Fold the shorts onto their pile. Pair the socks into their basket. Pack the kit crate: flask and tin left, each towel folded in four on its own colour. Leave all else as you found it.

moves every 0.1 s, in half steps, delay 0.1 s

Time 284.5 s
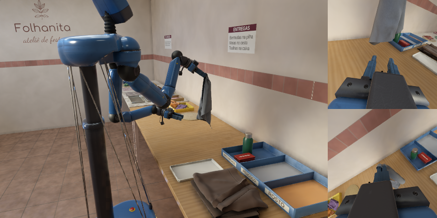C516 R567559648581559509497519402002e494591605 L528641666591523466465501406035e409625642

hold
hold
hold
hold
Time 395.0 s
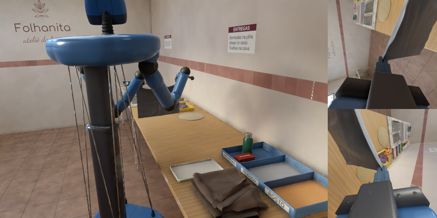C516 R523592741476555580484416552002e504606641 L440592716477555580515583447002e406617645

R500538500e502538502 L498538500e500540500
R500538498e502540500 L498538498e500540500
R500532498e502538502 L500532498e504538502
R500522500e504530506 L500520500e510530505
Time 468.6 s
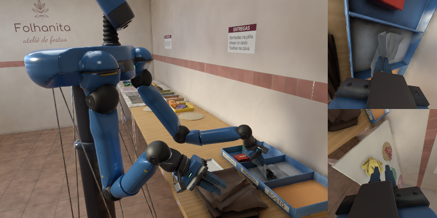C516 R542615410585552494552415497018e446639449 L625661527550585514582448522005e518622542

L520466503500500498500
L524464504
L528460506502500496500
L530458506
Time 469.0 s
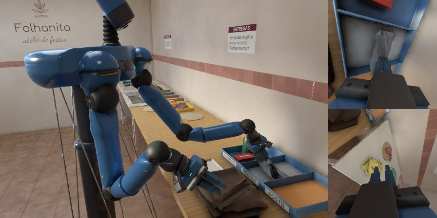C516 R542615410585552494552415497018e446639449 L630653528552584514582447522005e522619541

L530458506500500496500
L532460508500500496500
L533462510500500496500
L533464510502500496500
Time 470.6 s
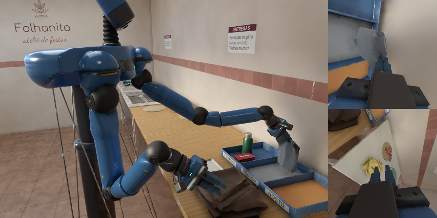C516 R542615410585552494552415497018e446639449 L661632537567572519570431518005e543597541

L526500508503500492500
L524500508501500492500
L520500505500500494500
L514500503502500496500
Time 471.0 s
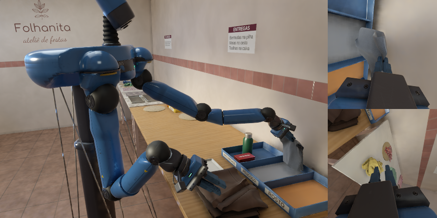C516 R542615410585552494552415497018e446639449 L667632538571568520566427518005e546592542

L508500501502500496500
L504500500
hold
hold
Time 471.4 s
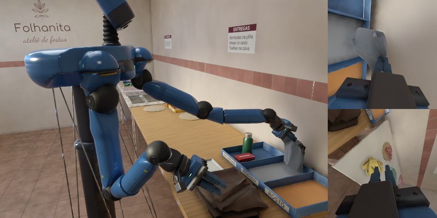C516 R542615410585552494552415497018e446639449 L669632539572566521564425517005e547589542

hold
hold
hold
hold
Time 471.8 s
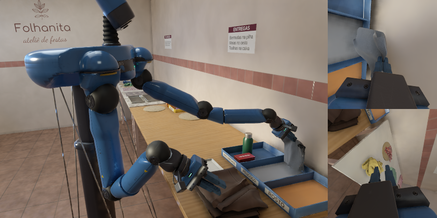C516 R542615410585552494552415497018e446639449 L669632539572566521564425517005e547589542

hold
hold
hold
hold
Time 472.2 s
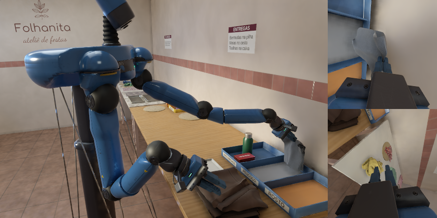C516 R542615410585552494552415497018e446639449 L669632539572566521564425517005e547589542

hold
hold
hold
hold
hold
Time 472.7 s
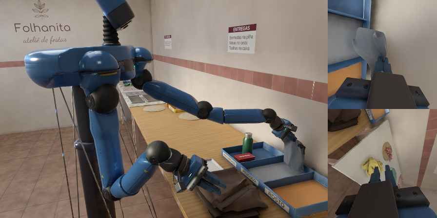C516 R542615410585552494552415497018e446639449 L669632539572566521564425517005e547589542

hold
L496510498500500502500
L490522497
L484530495498500504500
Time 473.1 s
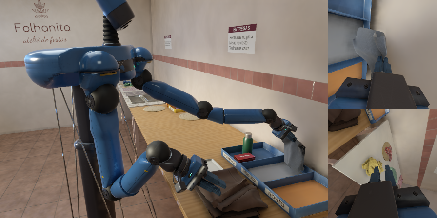C516 R542615410585552494552415497018e446639449 L669633539572567521565426517005e547589542

L480532493498500506500
L478530493
L476526492500502504500
L474522492498502506500
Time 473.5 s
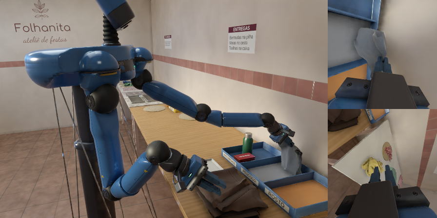C516 R542615410585552494552415497018e446639449 L665640537569569520567428518005e545593541

L472520492498500506500
L470520494500500506500
L472520494500500506500
L472520494498500506500
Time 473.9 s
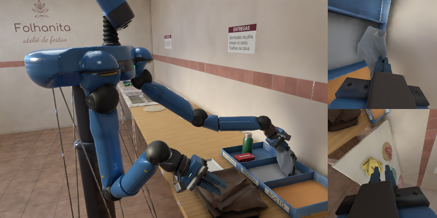C516 R542615410585552494552415497018e446639449 L659645535567572518570431518005e541600541

L472520494498500506500
L474520492500500506500
L475520490500500506500
L474522492498500506500
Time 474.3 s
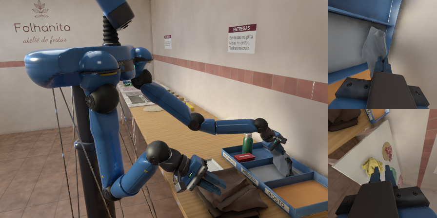C516 R542615410585552494552415497018e446639449 L653650534563575518573434519005e537605541

L476522494498500504500
L476522492500500504500
L474522492500500506500
L472522494498500506500
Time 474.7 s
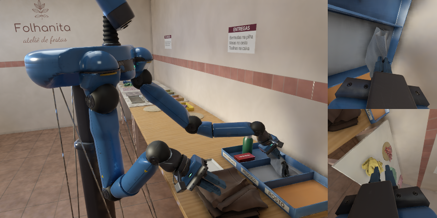C516 R542615410585552494552415497018e446639449 L647655532560578517576438520005e532610541

L472522494498500506500
L474520492500500506500
L474518492500500506500
L472520492498500506500
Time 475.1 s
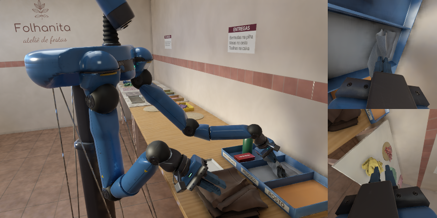C516 R542615410585552494552415497018e446639449 L642660531557581516578441521005e530612541

L473522490498500506500
L472522492497500508500
L472522494497500508500
L472524494497500508500
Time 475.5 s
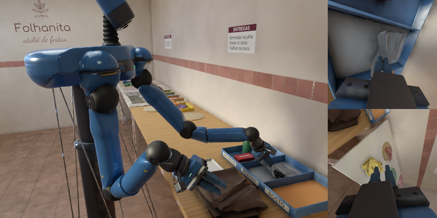C516 R542615410585552494552415497018e446639449 L636664529553583515581445522005e526616541

L472524492497500508500
L476522492500500506500
L478518493500500506500
L480514493498500506500
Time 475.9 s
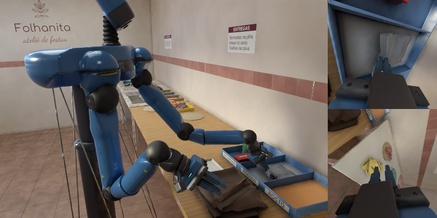C516 R542615410585552494552415497018e446639449 L630670527549586514583449522005e523618541

L482514495498500504500
L482514497500500504500
L484510497500500504500
L488506497
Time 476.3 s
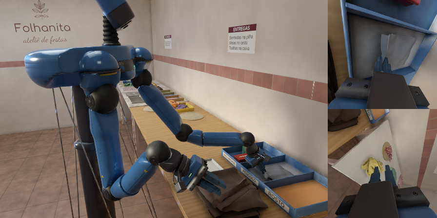C516 R542615410585552494552415497018e446639449 L626673526546588513585453523005e521620541

L492504497498500502500
hold
hold
hold
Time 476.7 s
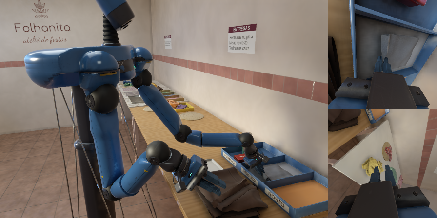C516 R542615410585552494552415497018e446639449 L624674526544589512586454523005e520620541

L500500502502500500514
L500500502502500500504
L500498500500500500511
L498498500
L498500500
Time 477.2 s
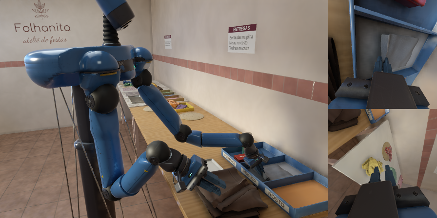C516 R542615410585552494552415497018e446639449 L624674526544589513586454523013e520620541

hold
hold
hold
L500500500500500500508
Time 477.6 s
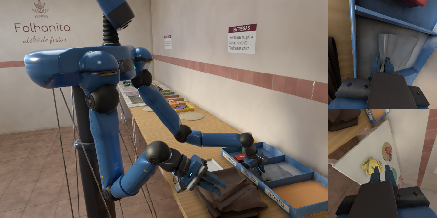C516 R542615410585552494552415497018e446639449 L624674526544589513586454523016e520620541

hold
L498498500
L496496500
L494496498
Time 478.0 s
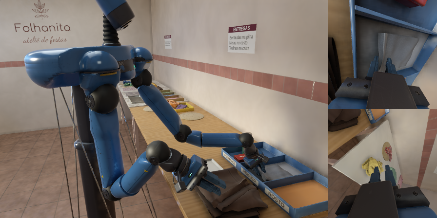C516 R542615410585552494552415497018e446639449 L624674526544589513586454523024e520620541

L490492497
L488488497500500500505
L486484497
L484478495
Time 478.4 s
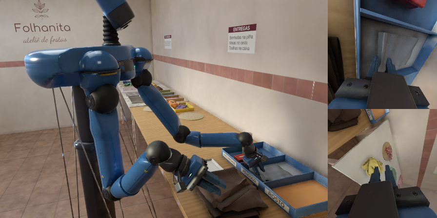C516 R542615410585552494552415497018e446639449 L622673525544589513586454523024e518622541

L480468495
L478458495500500498497
L476448494500500496500
L472442494502502494500
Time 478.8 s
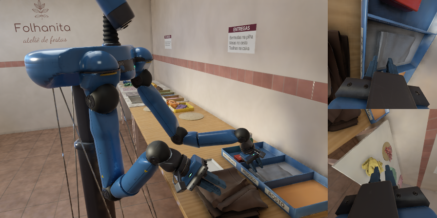C516 R542615410585552494552415497018e446639449 L618666524545588512585453523029e515624541

L474438494504504494500
L474436494508508497500
L472430494510512497500
L470430496512516497500
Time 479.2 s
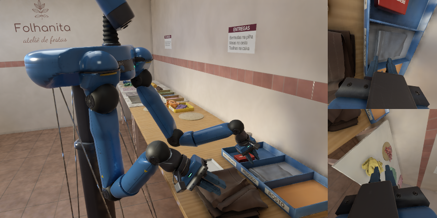C516 R542615410585552494552415497018e446639449 L612652523549586514584449518026e510627541

L472434498514518497500
L476438498514516497500
L482450499512514497500
L486462501508512497500
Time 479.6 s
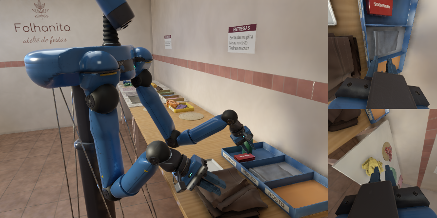C516 R542615410585552494552415497018e446639449 L606637522553583515584446503026e508627540

L492478501504508498500
hold
hold
hold
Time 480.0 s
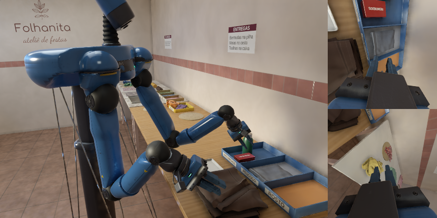C516 R542615410585552494552415497018e446639449 L604632522556582515583444495026e508628540

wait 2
B499503502
B498507505
B496512508
B494516512
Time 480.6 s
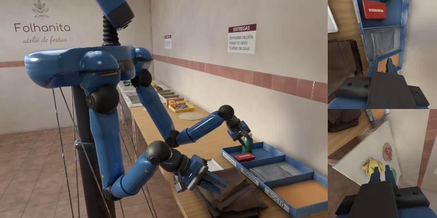C516 R543616411585552495552415497018e447639451 L603632524556582516583444496026e507628542

B492521516
B491525519
B489530522
B487533525
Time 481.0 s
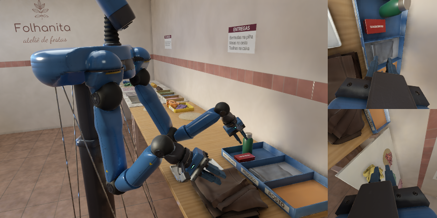C516 R546615426585552499552415499018e448639461 L601632542555582518583444500026e505628554

B486537528
B485540530
B484543533
B482546535
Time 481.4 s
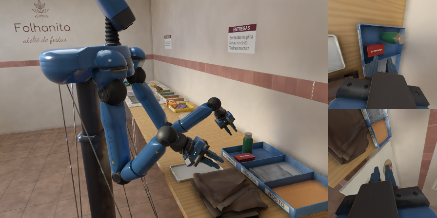C516 R550615457585552507552415505018e450639485 L594632577553582524583444508026e495628584

B481549536
B481550538
B480551540
B479553540
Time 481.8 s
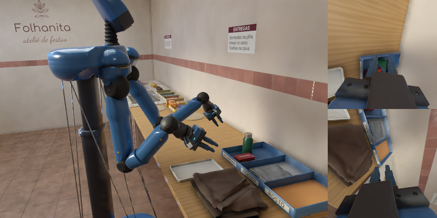C516 R552615489584552515551415510018e449639503 L583632613550582529582444516026e486628606

B479554540
B479554541
B479554541
B479553540
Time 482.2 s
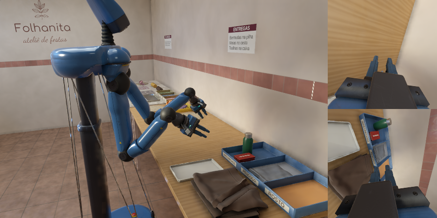C516 R549615529581552526549415516018e445639530 L565632656546582535579444526026e469628637

B480552539
B481551539
B481549537
B482546536
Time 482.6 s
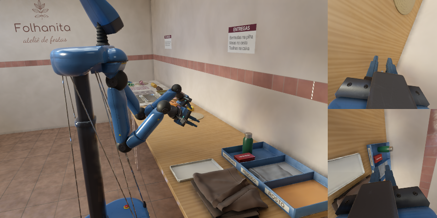C516 R541615567578552535547415522018e438639556 L541632695542582540575444536026e449628664

B483544534
B484541531
B486538528
B488535526
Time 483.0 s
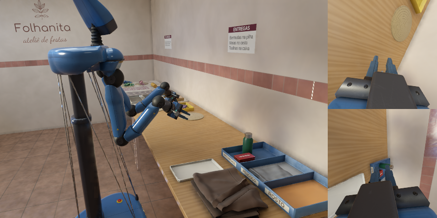C516 R531615599574552543544415527018e430639576 L518632726537582544571444544026e429628686

B489531524
B490527520
B492522517
B493518514
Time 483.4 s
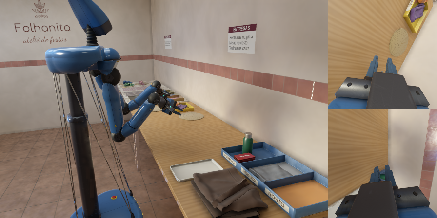C516 R522615620570552549542415530018e423639591 L499632746534582547567444549026e414628700

B495513510
B497509506
hold
B501502502
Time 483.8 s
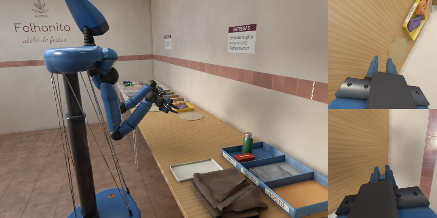C516 R517615630569552551541414531018e419639597 L490632755532582548566444551026e406628705

B504504504
B507507507
B511511511
L500502506500500500500 B514514515
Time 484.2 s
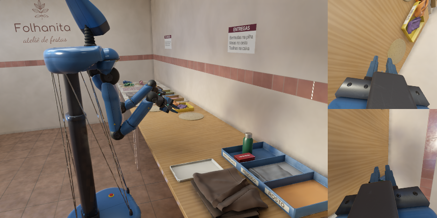C516 R518615633568552552541414532018e420639600 L490632757532581549565444551026e406628708

B517518518
L500502502 B519520521
B522523523
B525526526
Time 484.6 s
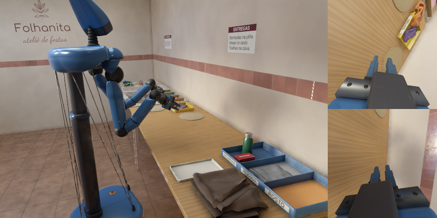C516 R521615652565552556539415534018e425639612 L486632775529581550562444555026e405628720

B527529529
B529531532
B531533534
B533535535
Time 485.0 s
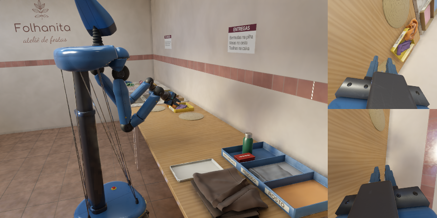C516 R523615681560552561536414537018e431639634 L477632800524581553557444560026e401628739

B534537537
B536538539
B537539540
B537540540
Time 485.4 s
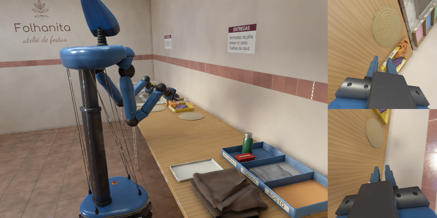C516 R522615725551552568531414542018e437639670 L461632837517581555549444567026e392628770

B538541541
B538541541
B538541541
B538541541
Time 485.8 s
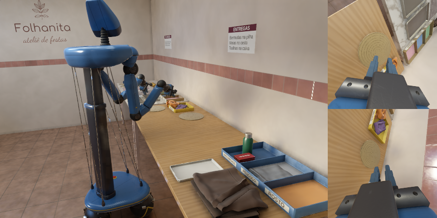C516 R516615762543552574526415545018e438639694 L443632867511582557541444572026e384628789

B537540541
B536539540
B535538538
B534536536
